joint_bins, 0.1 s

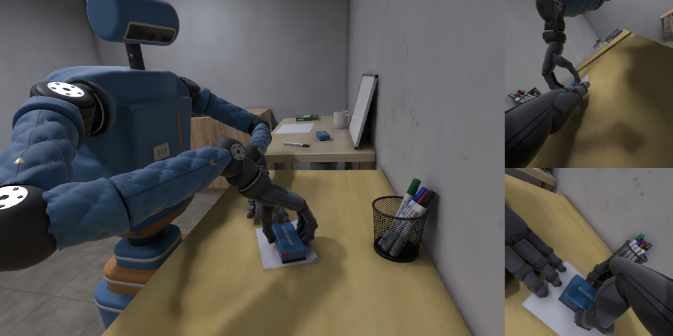R joints 69 55 -71 121 46 -64 44, 528 -187 776, 0 0 -100, 91 42 0, 47, tips 17 14 124, 26 78 125, 6 78 125, -15 77 121. L joints 67 30 -90 114 25 -38 39, 445 -54 715, 14 -27 -95, -44 85 -30, 27, tips 58 -103 74, 33 -142 97, 6 -150 104, -22 -144 97. Torso joints 230. Camera 615 -683 1100, -27 91 -32, 96 26 -9

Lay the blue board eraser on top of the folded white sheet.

129 128 128 129 129 127 128 130 128 128 128 128 128 128 128 128 128 128 129 128 131 129 129 131 131 125 128 68 128 128 128 128 128 128 128 128 128 128 128 128 128
